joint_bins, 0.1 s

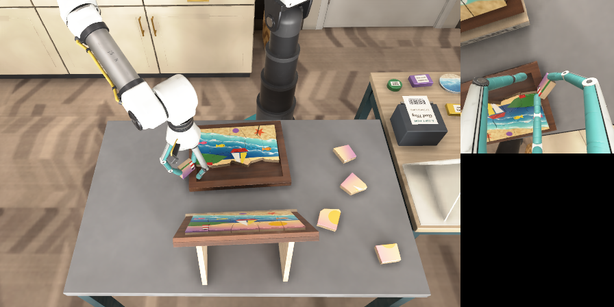R joints 71 106 -100 112 -96 61 -8, 257 -515 887, 0 0 -100, -97 -26 0, 48, tips 0 -31 200, 26 15 199, -26 15 199. Torso joints 444. Base. Camera 767 -687 1734, -48 29 -83, 53 85 -2

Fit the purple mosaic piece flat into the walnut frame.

127 127 128 128 127 128 144 47 128 128 128 128 128 128 128 128 128 128 128 128 128
